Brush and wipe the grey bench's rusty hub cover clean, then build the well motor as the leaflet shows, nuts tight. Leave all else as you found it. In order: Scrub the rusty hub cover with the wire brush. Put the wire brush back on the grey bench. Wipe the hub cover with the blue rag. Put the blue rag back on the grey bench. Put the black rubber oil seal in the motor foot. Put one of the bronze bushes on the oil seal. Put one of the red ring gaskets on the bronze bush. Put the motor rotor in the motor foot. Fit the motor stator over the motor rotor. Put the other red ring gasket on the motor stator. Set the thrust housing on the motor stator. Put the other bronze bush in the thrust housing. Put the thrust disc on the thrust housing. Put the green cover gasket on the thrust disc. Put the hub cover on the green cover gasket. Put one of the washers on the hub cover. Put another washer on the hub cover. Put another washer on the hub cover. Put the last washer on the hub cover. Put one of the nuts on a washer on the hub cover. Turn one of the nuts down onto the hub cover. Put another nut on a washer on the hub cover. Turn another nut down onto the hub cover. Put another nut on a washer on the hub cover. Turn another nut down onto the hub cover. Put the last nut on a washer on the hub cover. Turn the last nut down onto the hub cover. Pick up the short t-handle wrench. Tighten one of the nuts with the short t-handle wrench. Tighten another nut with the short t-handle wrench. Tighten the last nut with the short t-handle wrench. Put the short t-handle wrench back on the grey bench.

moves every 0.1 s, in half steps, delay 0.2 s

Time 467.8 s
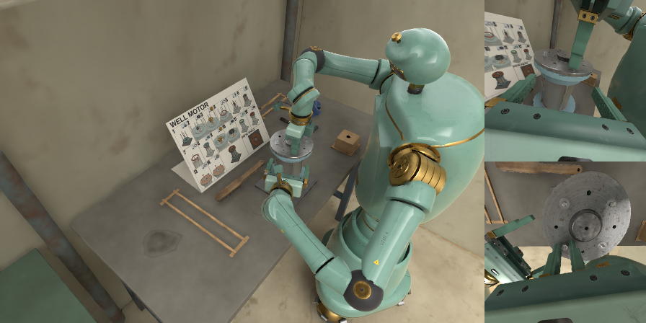C545 R546680447501600500523500597017e566633516 L543688438526512596597501474109e575686331

R500498500500384500500
R502498501500384500500
R502498501498384499500e503490502
R502498501498384499500
R502500501500384500500
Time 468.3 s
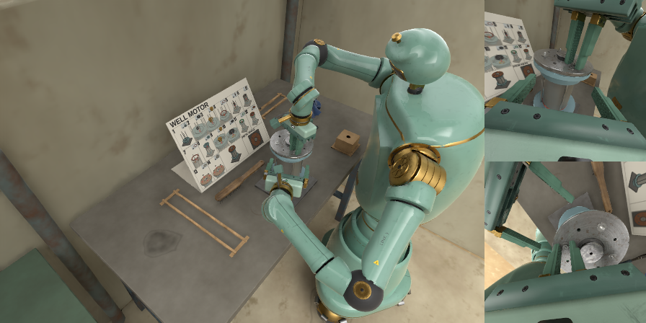C545 R547680446502600501427501569017e567627516 L543687438526512596597501474109e575686331

R500500500499384502500
R501500498498384499500
R500498500500384500500
R500498500500384500500
R502498501500386500500
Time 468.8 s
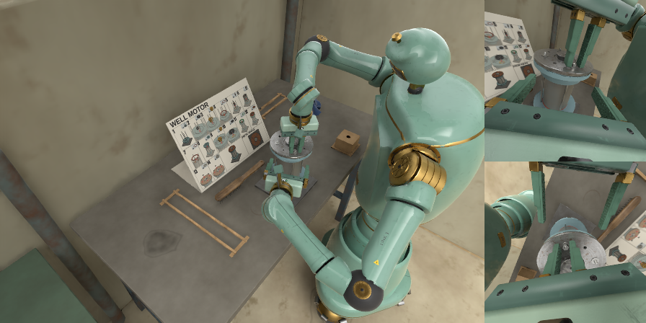C545 R548680445501600501404501471017e569623516 L543688438526512596597501474109e575686331

R502500501500386500500e502496501
R502500501500392500500
R500500500500402500500
R500498500500422500500
R501498498500444500496
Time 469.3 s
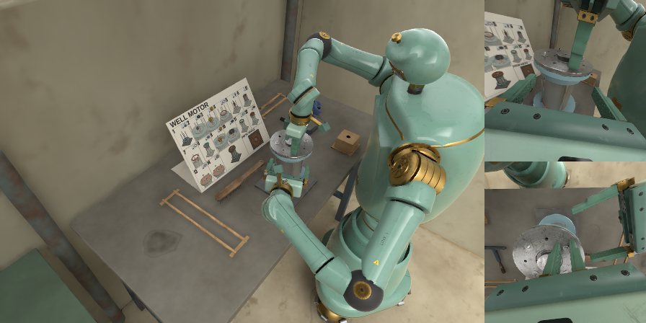C545 R549680447499600501473501404017e569621516 L543688438526512596597501474109e575686331

R500498500501470498500
R500500500500488500496
R502500501500498500500
R502500501500500500497
hold
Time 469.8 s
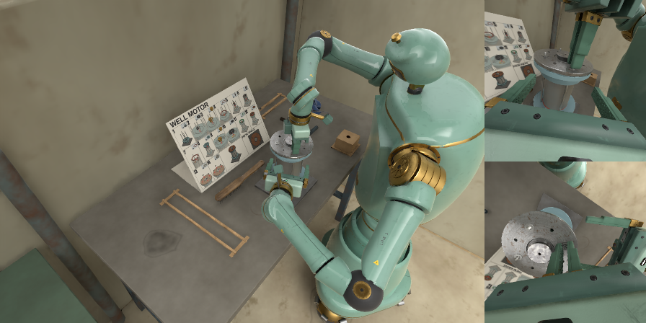C545 R549680447499600501508501400010e570620515 L543687438526512596597501474109e575686331

R502500501500504500500
R502500501500516500500
R502500501500532500500
R502500501500552500500
R502500501500568500500
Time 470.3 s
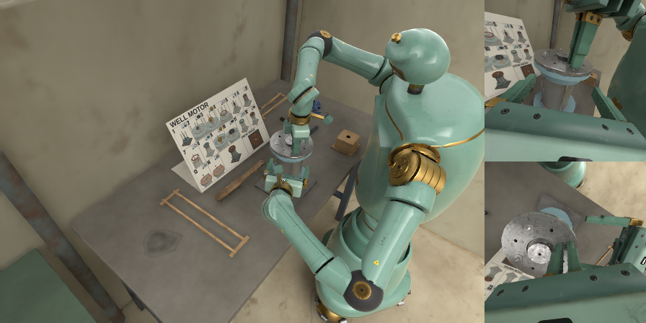C545 R549680447499600501501501400009e569620516 L543688438526512596597501474109e575686331

R502500501500584500500
R502500501500594500500
R502500501500600500500
R502500501500602500500e495514504
R502500501500602500500e494518501
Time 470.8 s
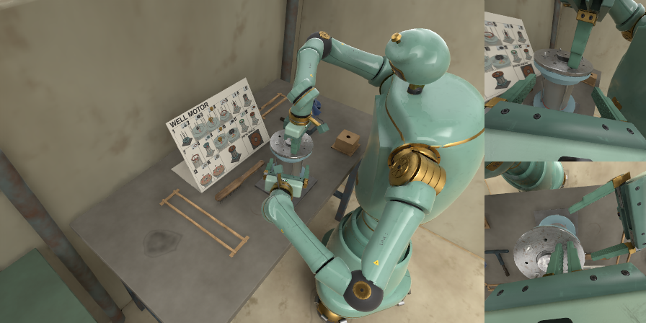C545 R549680446500600501436501423009e569622516 L543688438526512596597501474109e575686331

R502500501500602500500
R502500501500602500500
R502500501500602500500
R502500501500602500500
R502500501500602500500
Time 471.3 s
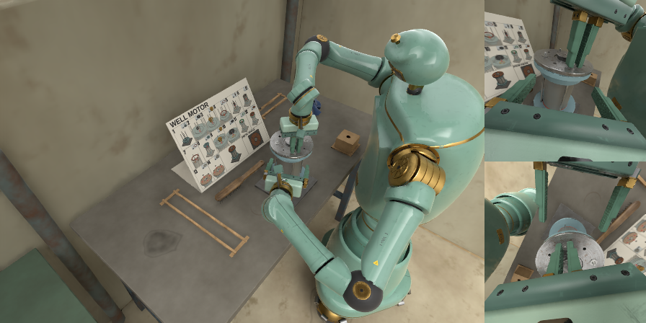C545 R547680445501600501400501505009e568625516 L543687438526512596597501474109e575686331

R502500501500602500500e494520501
R502500501500602500500
R502500501500602500500
R502498501500602500500
R502498501501602498500
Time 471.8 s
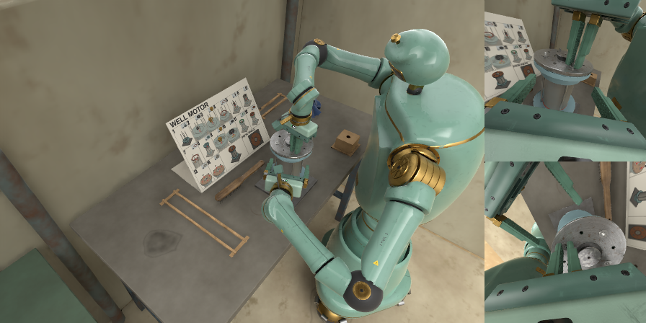C545 R546680446501600500444501583009e567629517 L543688438526512596597501474109e575686331

R502500501501602498500
R502500501500602500500e496522499
R502500501500602500500e496526499
R502500501500602500500e497524498
R502500501500602500500e495522496
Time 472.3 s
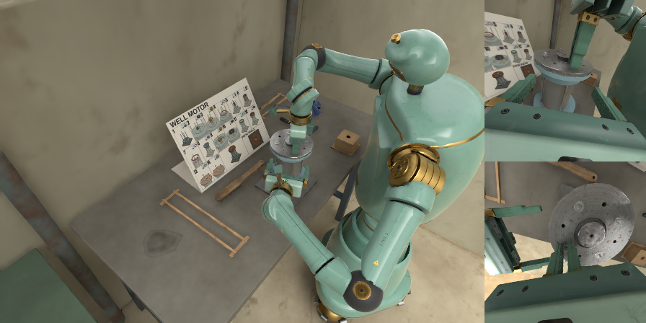C545 R546680447501600499532501595009e566635516 L543687438526512596597501474109e575686331

R503500502500602500500e495522496
R503500502501602498500e496522495
R502500501501602498500e496522495
R502500501500600500500e496524495
R502500501500590500500e496522495
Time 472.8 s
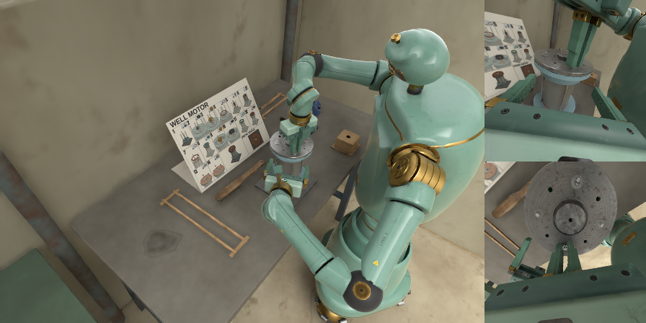C545 R547680448500600499595501531009e565640516 L542687438525512596597501474109e575686331

R502500501500578500500e499518494
R502500501500560500500e499516494
R502500501500544500500
R502500501500522500500
hold
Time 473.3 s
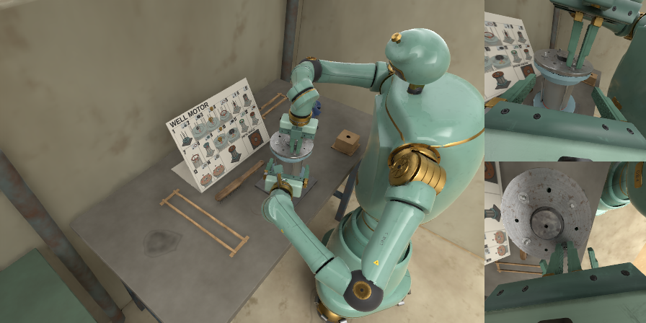C545 R548680448499600499593501462009e564645515 L543687438526512596597501474109e575686331

R502500501500500500500
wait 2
R502500501501500498508
hold
R503498500500500500500
R503498500
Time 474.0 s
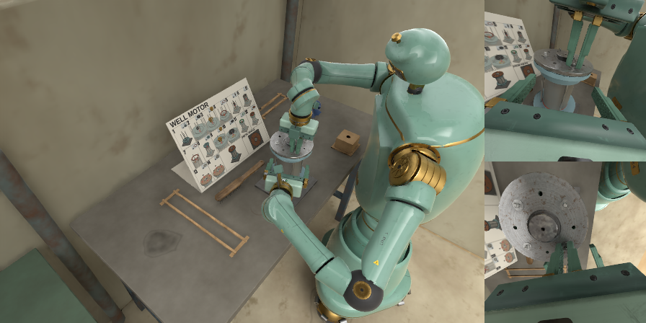C545 R548680448499600500590501456017e564645514 L543688438526512596597501474109e575686331

R502498501500490500500
R500500500500470500500
R500500500500446500500
R500498500500424500500
R502498501500406500500
